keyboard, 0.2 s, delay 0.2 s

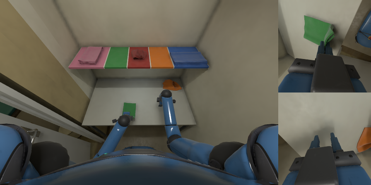R 201 781 434, 1 98 21, 9 -21 97, 40. L -95 779 301, 0 88 47, 0 47 -88, 7. Base. Head 0 54. Camera 1696, 0 81 58, 100 0 0

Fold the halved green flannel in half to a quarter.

L> d1 r2 w18 k7 x1
